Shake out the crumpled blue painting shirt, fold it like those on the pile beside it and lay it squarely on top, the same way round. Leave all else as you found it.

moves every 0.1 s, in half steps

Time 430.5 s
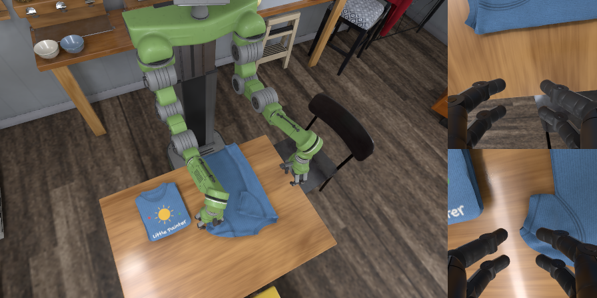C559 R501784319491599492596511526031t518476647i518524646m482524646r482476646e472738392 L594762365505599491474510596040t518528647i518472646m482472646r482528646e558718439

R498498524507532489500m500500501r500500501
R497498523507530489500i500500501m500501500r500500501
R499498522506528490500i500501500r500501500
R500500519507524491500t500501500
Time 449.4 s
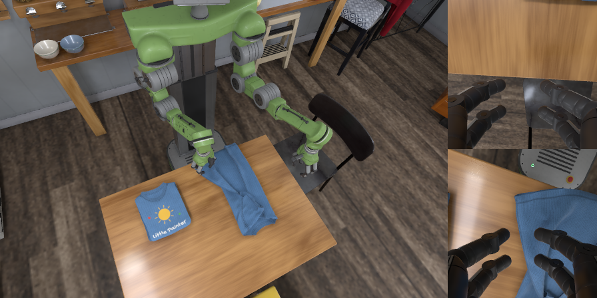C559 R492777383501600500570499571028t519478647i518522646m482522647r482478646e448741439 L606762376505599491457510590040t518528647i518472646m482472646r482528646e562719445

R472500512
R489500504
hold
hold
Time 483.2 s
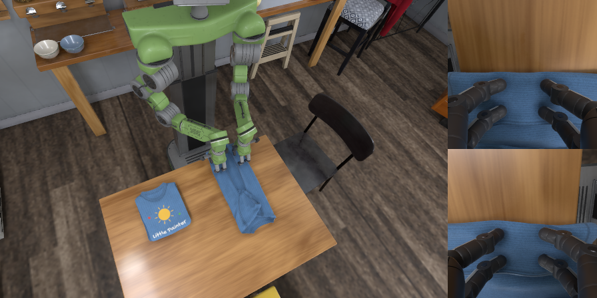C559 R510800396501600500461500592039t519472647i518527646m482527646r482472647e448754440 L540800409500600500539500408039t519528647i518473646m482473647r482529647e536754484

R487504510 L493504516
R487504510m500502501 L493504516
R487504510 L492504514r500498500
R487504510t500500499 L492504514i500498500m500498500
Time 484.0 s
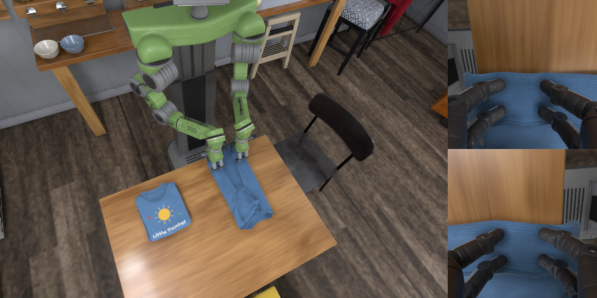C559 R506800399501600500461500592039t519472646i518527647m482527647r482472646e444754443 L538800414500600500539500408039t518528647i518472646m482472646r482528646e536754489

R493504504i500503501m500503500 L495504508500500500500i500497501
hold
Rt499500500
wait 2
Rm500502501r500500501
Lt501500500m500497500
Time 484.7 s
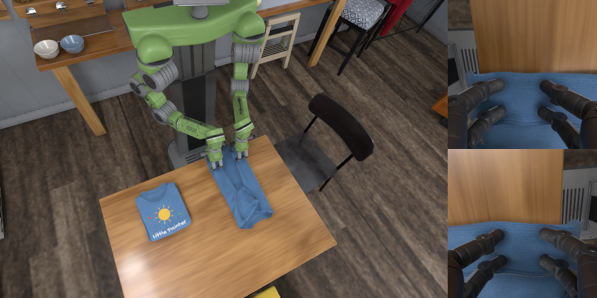C559 R505800399500600500461500592039t518472646i518528647m482529646r482473647e444754443 L537800414500600500539500408040t518528647i518472647m482472647r482528646e536754489

R497500502i500504501m500503501r500498501 L499498503t500502500i500497500m500496500r500501500
R498490501t501499500i500505500r500498500 L501488502t500502500
R499478498t501498500i500505500m500503500r500497500 L502476499t500503500i500496500m500496500r500502500
R501470495i500502500m500501500 L501468495t500501500i500499500m500499500
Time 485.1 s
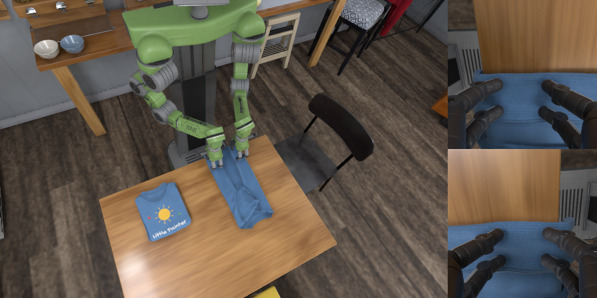C559 R505797399500600500461500592045t519471646i518532647m482531647r482470647e444753443 L538796414500600500539500408045t518530647i518469647m482468647r482529646e536753489

R505468492i500499499 L502468492t500501500r500502500
R504470491t500499500 L505470492m500501500
R506474487 L505474488
R509478480 L508478482
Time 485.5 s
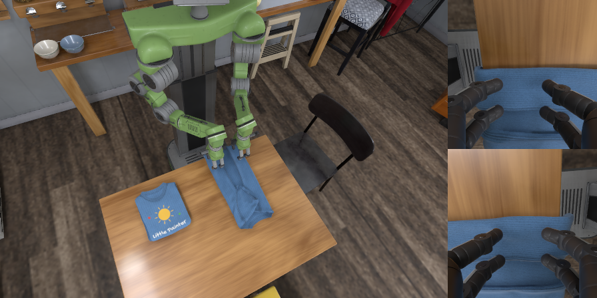C559 R507791396500600500461500592045t519470646i518531646m482531647r482470647e447749441 L539791412500600500539500408045t518530647i518469647m482469647r482530646e536749486

R512480470 L512480470
R518482459e531478474 L518480459500498500500e502480457
R523482449500498500500 L520482448
R528482441 L525484441500498500500
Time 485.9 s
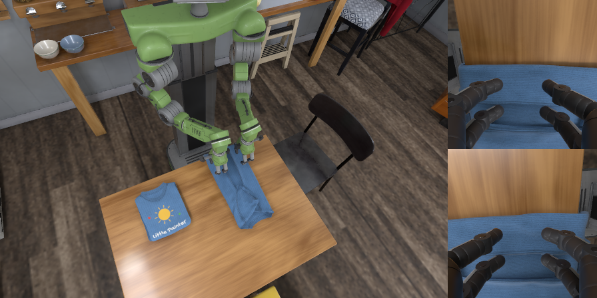C559 R511787387500600501460499592045t519470646i518531646m482531647r482470647e453745435 L543787402500600501540501408045t518530647i518469647m482469647r482530646e537745477

R529484436498498501500 L527486435
R531484430 L528482430
R531486430 L530484429499498498500
R532488432 L530488429
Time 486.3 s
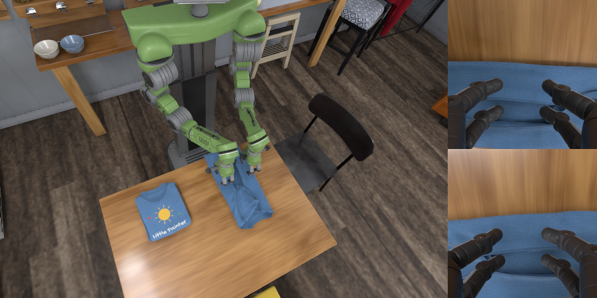C559 R518784371499600501459499591045t519469646i518531646m482531647r482470647e464743424 L549784386500600501541501409045t518530647i518469647m482469647r482530646e539742461

R530490433 L529490432
R529492436499498498500 L527492435
R528496441 L525496441
R526498442497500499500 L525500443
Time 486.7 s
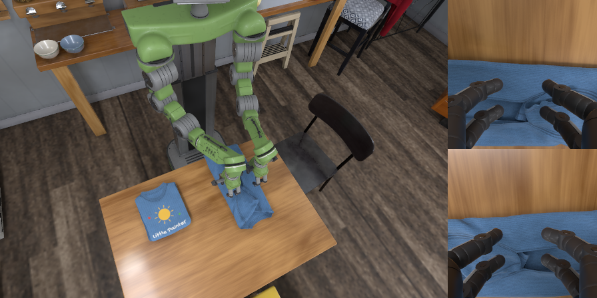C559 R524783357499600501459499591045t519469646i518531646m482531647r482470647e473740413 L555783372500600502541502409045t518531647i518469647m482469647r482530646e542739447

R525500443 L523502445
R526502442 L524502442
R526506442 L525504441
R528506441 L525506441
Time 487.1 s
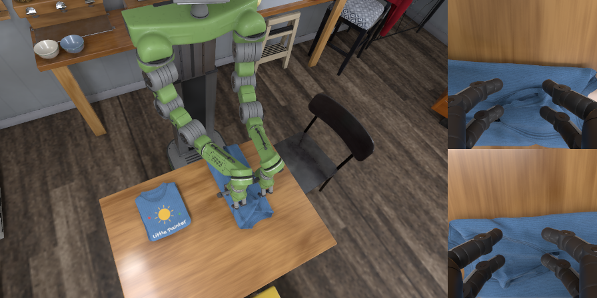C559 R530784344499600501459499591045t519469646i518531646m482531647r482470647e480736403 L561784359500600502541502409045t518531647i518469647m482469647r482530646e546736434

R526508442 L525508443
R526508442 L525508443
R526508445 L524508446
R525508448 L522510447
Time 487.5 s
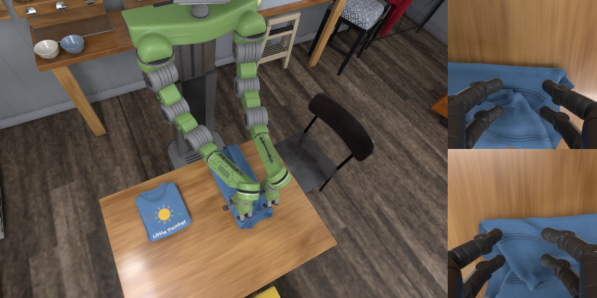C559 R536786332499600501459498591045t519469646i518531646m482531647r482470647e487731392 L566786347500600502541502409045t518531647i518469647m482469647r482530646e549731422

R523510453 L520510451
R520510455 L520510455
R517510462 L519510461
R516510467 L515510466
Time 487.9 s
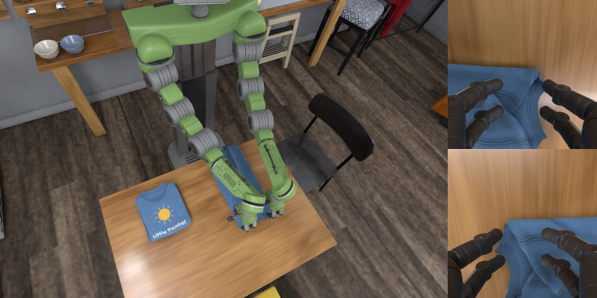C559 R540788322499600501459499591045t519469646i518531646m482531647r482470647e493723384 L571788337500600502541502409045t518531647i518469647m482469647r482530646e553723413

R510508478 L508506479e511478475
R504502491 L502502492e506494490
Le503502498
L498498504
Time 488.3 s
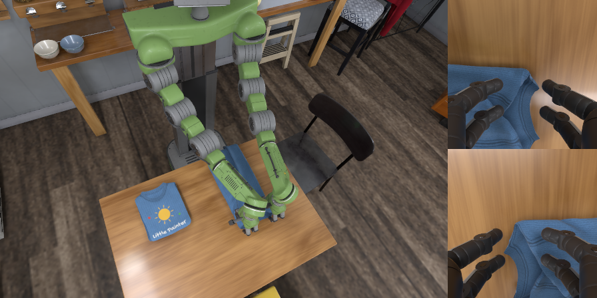C559 R542789320499600500459499591045t519469646i518531646m482531647r482470647e494721381 L572789334500600501541501409045t518531647i518469647m482469647r482530646e554721410

hold
hold
hold
R499498505 L499498505
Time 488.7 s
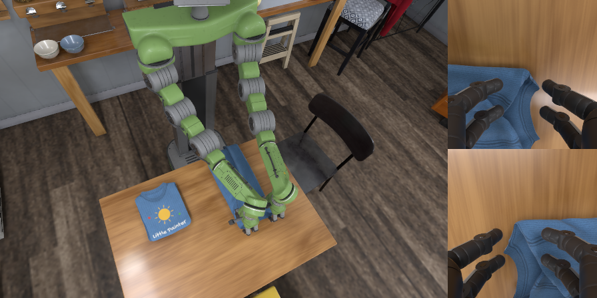C559 R542789320499600500459500591045t519469646i518531646m482531647r482470647e494721381 L572789334500600501541500409045t518531647i518469647m482469647r482530646e554721410

hold
hold
hold
hold
R502508499t500498500i500502500m500502499r500497499 L500504500t500501500i500499500m500499500r500501500
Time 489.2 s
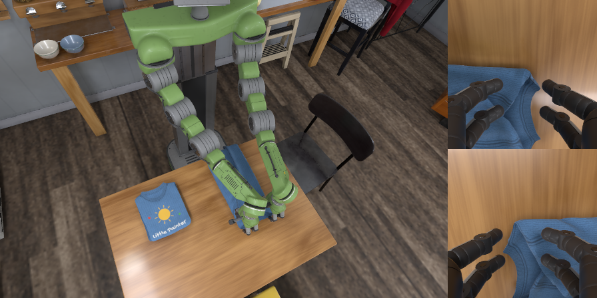C559 R542789320499600500459500591045t519469646i518531646m482531647r482470647e494722381 L571789335500600501541500409045t518531647i518469647m482469647r482530646e553721410

R504516495t500497500i500503500 L499510498498498501500t500502500i500498500m500498500r500503500
R504518495t500495501i500505501m500504500r500495500 L499514498t500502500
R502520496t500497500 L500516500
R500518500t500498500i500502500 L498516501t500501500
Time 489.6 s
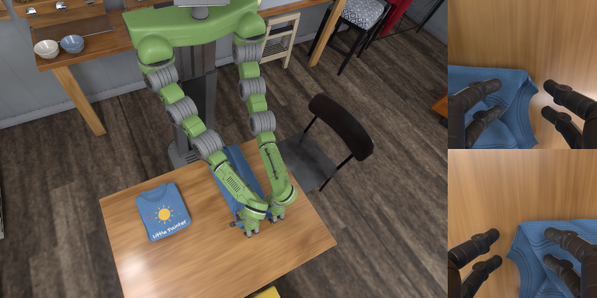C559 R543794318499600500459499591053t519465647i518535647m482534647r482465647e496718379 L572792333500600500542500409049t518532647i518467647m482467647r482533646e554721409

R498516504 L498516504
R497514507 L499514505
R496512505e503482493 L499512505
R496512505e507476491 L499512505
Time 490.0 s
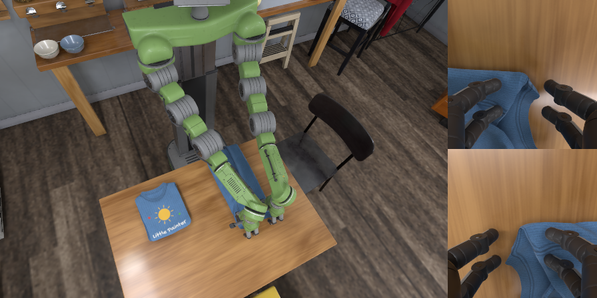C559 R543798318499600500459499591054t519465647i518535646m482535647r482464647e497716378 L572796333500600500542500409049t518533647i518467647m482467647r482533646e554721408

R497510507e505482492 L499512505e502496496
R495508508e500504500 L499510505
R495504508 L498506504
R495502508 L498502504
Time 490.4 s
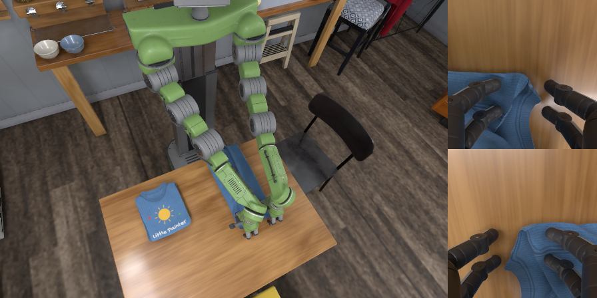C559 R543800318499600500459500591054t519465647i518535646m482535647r482464647e497715377 L572799334500600500542500409049t518533647i518467647m482467647r482533646e554721408

Rm500501500
Ri500501501 L499500505
Rm500502500
hold
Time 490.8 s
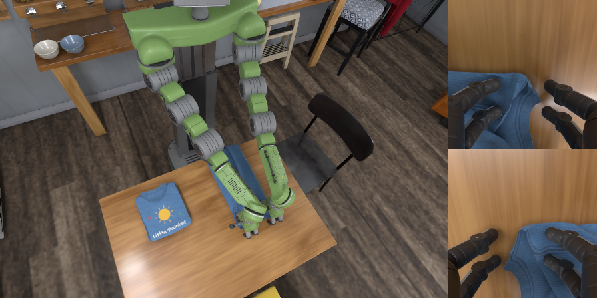C559 R543800318499600500459500591054t519465647i518535647m482535646r482464647e497715377 L572799333500600500542500409050t518533647i518467647m482467647r482533646e554721408

R494502506 L499500505
R494504506m500502500 L499502505
Ri500502500 L499502505
R495506508 L499502505
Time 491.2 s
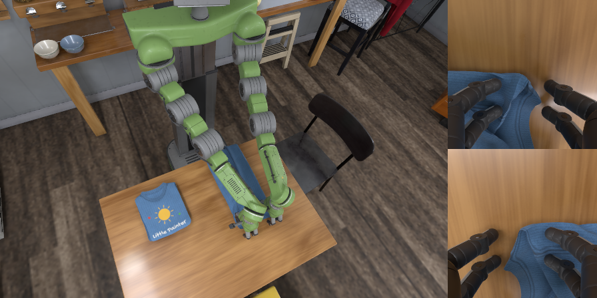C559 R543800318499600500459500591054t519465647i518535647m482535646r482464647e497715377 L572800334500600500542500409049t518533647i518467647m482467647r482533646e554721408

L499504505
hold
L498504504i500499500
R496506505t500502500i500500501m500500501r500502500 Lt500498500i500501500m500501500r500498500
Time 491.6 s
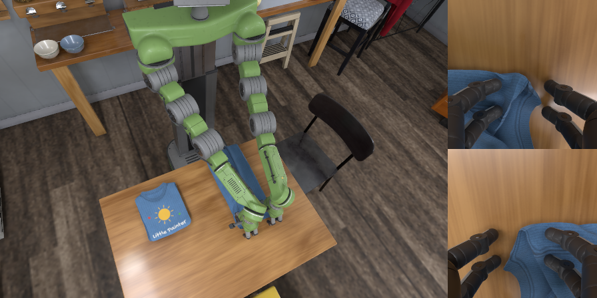C559 R543800318499600500459500591054t519465647i518535646m482535646r482464647e497715377 L572800333500600500542500409049t518533647i518467646m482467646r482533646e554720407

R495508508t500504500i500495500m500495500r500506499 L497504507t500496499i500505499m500505499r500495499
Rt500502500i500498501m500499501r500502500 L498504508t500498500i500502500m500502500r500498500
R494508510t500503499i500495499m500495499r500505499 L498504508t500497500i500504500m500504500r500496500
R493506509t500509498i500488498m500488498r500512498 L499504505t500492498i500510498m500511498r500489498
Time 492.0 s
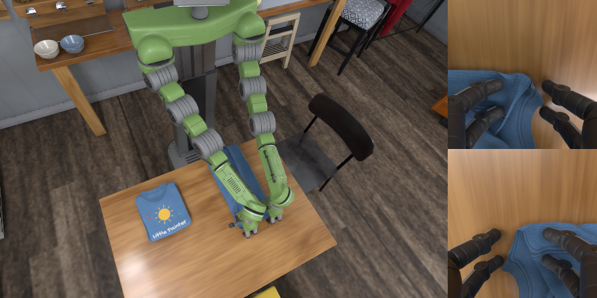C559 R543800319499600500459499591046t519469646i518531646m482531646r482469646e497716377 L571800334500600500542500409042t518529646i518471646m482471646r482529646e554722408

Rt500501500i500500501m500500501r500501500 L497504507t500500501i500499500m500500501r500500501
R495506508t500505500i500493500m500493500r500507499 L497504507t500495499i500508499m500508499r500493499
Rt500500501i500501501m500501501r500498501 L497502507t500500501i500499502m500499501r500502501
R494508510t500504500i500495500m500496500r500506500 Lt500497500i500503501m500504500r500495499
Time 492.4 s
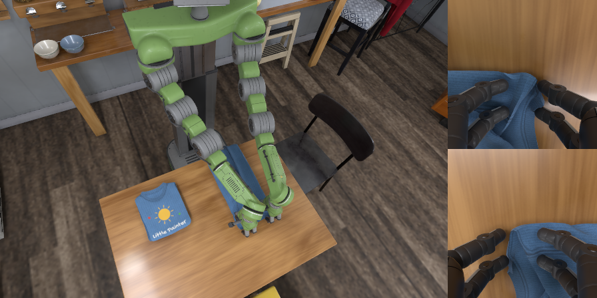C559 R542800320499600500459500591036t519473646i518526645m482525645r482474646e496718379 L571800335500600500542500409033t518525646i518476645m482476645r482524646e554723409

Rt500501501i500500501m500500501r500499501 L497504507t500492498i500511498m500512498r500487497
R495508508t500503499i500496500m500496500r500505499 Lt500485495i500520493m500521493r500477492
R495508508t500510497i500487497m500487497r500514496 L497506507t500482493i500525490m500525490r500475490
R493508509t500503500i500498501m500498501r500502500 L499504505t500487496i500517494m500517494r500483494
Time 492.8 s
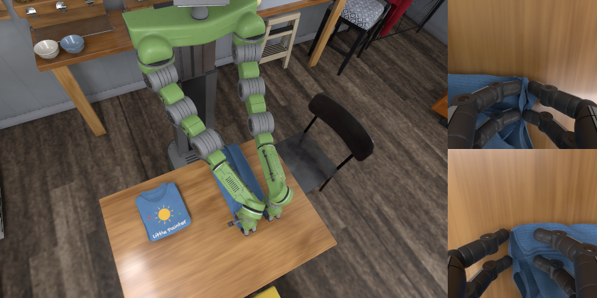C559 R542800321499600500459500591022t519480645i518518644m482518644r482482644e496719380 L571801336500600500542500409002t518511642i518493640m482491641r482507641e553725410

R495506508t500503500i500496500m500496500r500505499 L499500505t500495500i500505500m500508498r500493499
R495506508t500510497i500487496m500487496r500514495 L497502507t500497501i500501502m500505500r500496500
R494508510t500518493i500477490m500476490r500525489 L495504508t500499501i500500502m500503500r500498500
Rt500518492i500476489m500475489r500525488 L496506509i500499502m500502501r500499501
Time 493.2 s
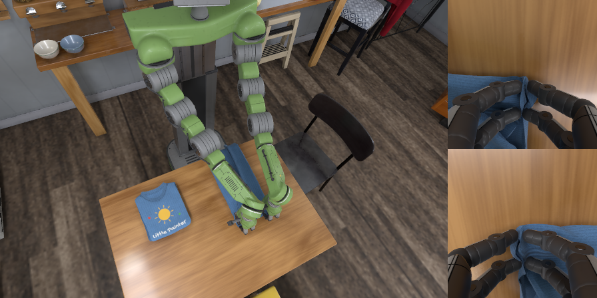C559 R541801322499600500459500591002t519490642i518507641m482509642r482492641e495721381 L570801336500600500542500409004t518512644i518492642m482491643r482508643e553726411

R495504508t500512496i500484494m500482493r500517493 Lt500500501i500497502m500500501r500500501
Rt500509498i500488496m500485495r500514495 L498506508t500498500i500499501m500500501r500498500
R495506508t500509497i500487495 L496506509i500500501m500501501r500497500
R493508509t500511495i500485493m500483492r500518492 L496506509t500496499i500502500m500503500r500495499
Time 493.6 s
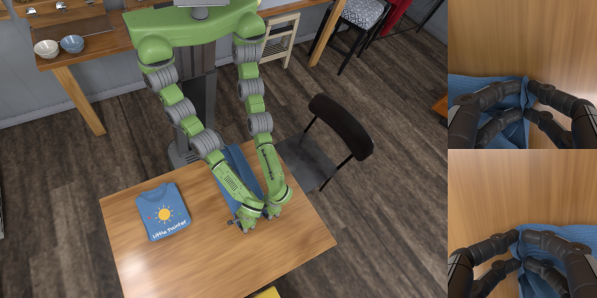C559 R541801322500600500459500591001t519490643i518507642m482508643r482491643e494722382 L570801337500600499542499409004t518512645i518492643m482493643r482509644e553727412

R493508509t500511496m500483493r500517493 L497508511t500492497i500508497m500508497r500489496
R493508509t500514494i500482491m500480490r500521490 L497508511t500490496i500511496m500511495r500486494
R493508509t500517492i500477488m500476487r500525487 L497508511t500486494i500515493m500516492r500481491
R493510511t500519490i500474485m500473484r500528484 L496508509t500484492i500519490m500520489r500477488
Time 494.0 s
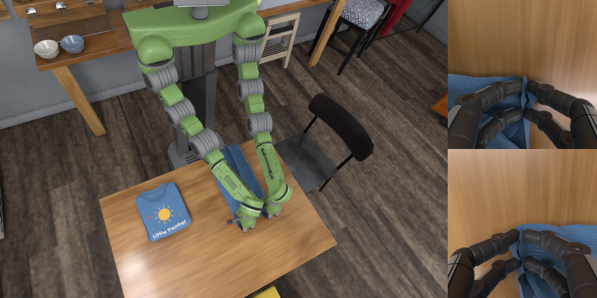C559 R541801323500600499459501591001t519491644i518507643m482508643r482492643e494723382 L570801337500600499542499409001t519511645i518493643m482493643r482508644e553728413

R493510511t500520489i500473484m500472483r500529483 L496508509t500480490i500524487m500525486r500472484
R493510511i500473484 L496508509t500478488i500526484m500527483r500470482
Rm500471483r500530483 L497506511i500527484m500529483r500469481
R493508509 L497508511t500477487i500527483m500529482
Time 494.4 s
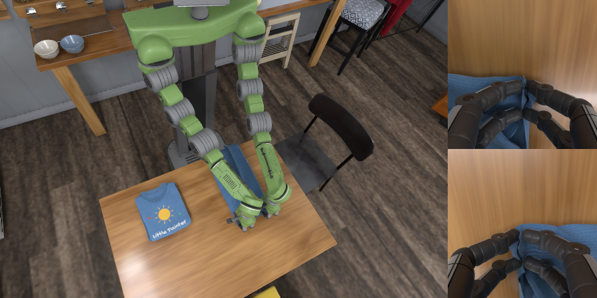C559 R541801324500600499459501591000t519491644i518507643m482508643r482492643e493724383 L569801338500600499542499409000t519510645i518494643m482493643r482507644e552729413

R493510509 L498508508r500469480
R493510509r500530482
Ri500472483m500471482
hold
hold
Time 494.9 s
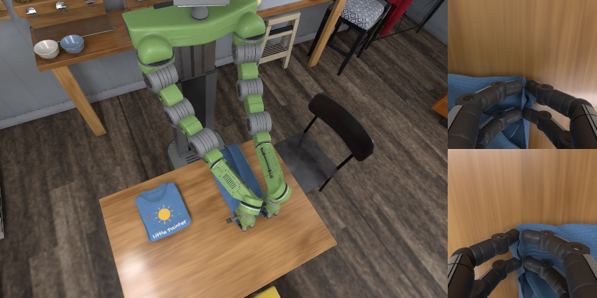C559 R540801324500600499459501591000t519490644i518507643m482508643r482492643e493725384 L569801338500600499542499409000t519510645i518494643m482493643r482507644e552729414

R495504508t500521488 L498502508
R493500509 L496498509
R493494511500498500500 L496490509
R492486514t500521489 L495484512500498500500
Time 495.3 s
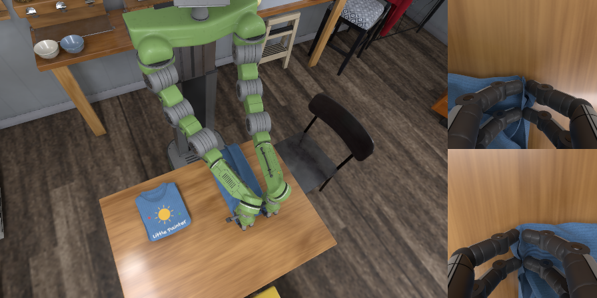C559 R540800325500600500458500591000t519491644i518507643m482508644r482492643e492726385 L569800339500600500542500409000t519510645i518494643m482493643r482507644e552730415

R491480517499498498500 L494476513
R491476517497498499500 L495474515499498498500i500528483
R490474518497498499500m500470482 L494472517496500498500
R490472522497498499500 L492472521
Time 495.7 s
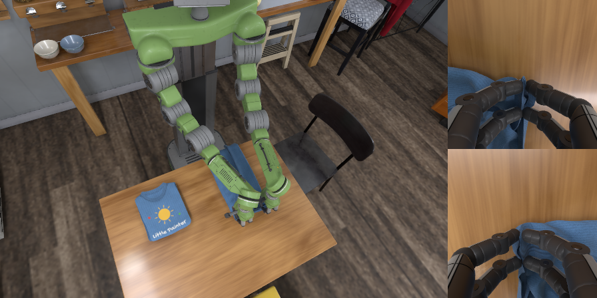C559 R538795328501600498457503590000t519491644i518507643m482508644r482492644e489728389 L568794342501600498543497410000t518510645i518494643m482493643r482507644e550733419

R488468526497500499500t500521488 L488468526497500499500
R485464530496500498500r500530481 L487464529496500498500
R485462534496500498500m500470481 L485464534496500498500
R484462535495500499500 L484462535496500498500
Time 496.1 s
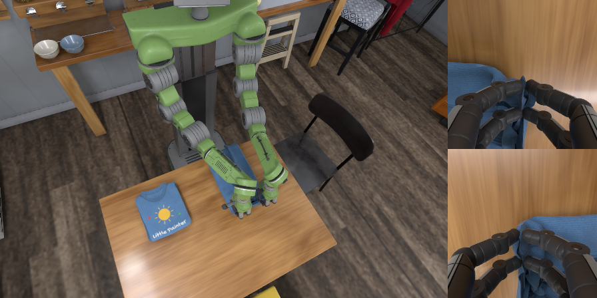C559 R535787335503600494457507590000t519491644i518507643m482508644r482492644e484730397 L565787348503600494543494410000t518510645i518494643m482493643r482507644e548736426

R485462534495500499500 L484462535496500498500
R484464533497500499500 L485462534496500498500
R485464534497500499500 L485464534496500498500
R485464534496500498500 L485464534496500498500
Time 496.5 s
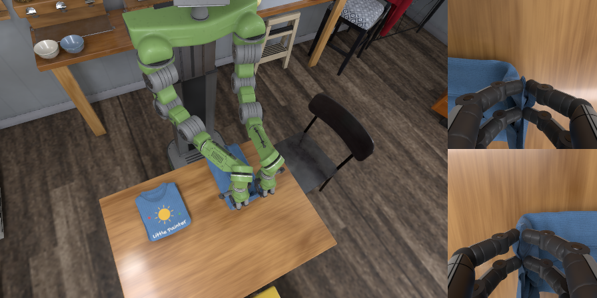C559 R532779342504599490457511590000t519491644i518507643m482508644r482492644e480731404 L562779355505599490543489410000t518510645i518494643m482493643r482507644e545737434

R484462535496500498500 L484462535496500498500
R483460538496500498500 L482462536496500498500
R483462538495500499500 L483462538496500498500
R483464538495500499500 L483462538496500498500
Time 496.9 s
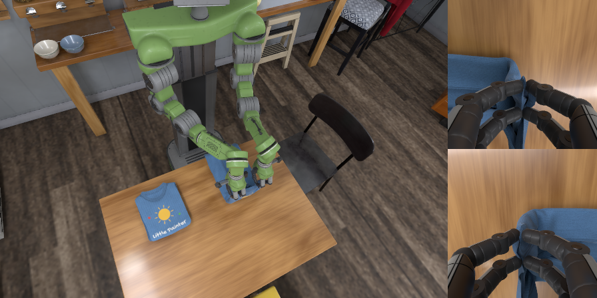C559 R529771349507599485458516589000t519491644i518507643m482508644r482492644e474731411 L558770363507599486542484411000t518510645i518494643m482493643r482507644e543737442

R485466534497500499500e484502524 L484466535497500499500
R486468532497500499500e488506519 L486470532497500499500
R489474528497500499500e490510515 L489474528497500499500
R489478525497500499500e491508512 L490478522497500499500
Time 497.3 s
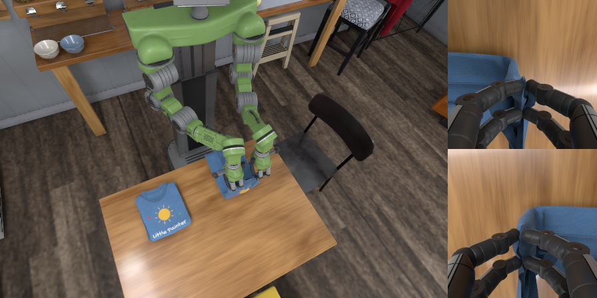C559 R526764355508598483458519589000t519491644i518507643m482508644r482492644e471732417 L556764369508598483542481411000t518510645i518494643m482493643r482507644e541736448

R493486516e496504505 L492486514
L497494507
hold
hold
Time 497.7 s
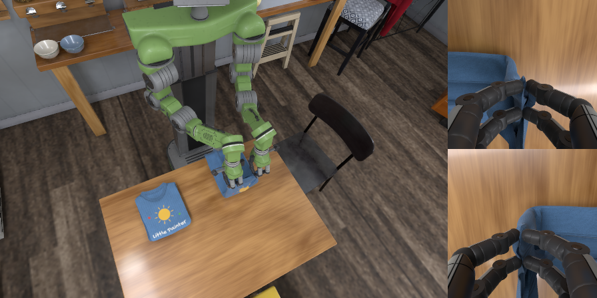C559 R526763357508598482458519589000t519491644i518507643m482508644r482492644e470733418 L555763370508598483542481411000t518510645i518494643m482493643r482507644e541736450

hold
hold
hold
hold
hold
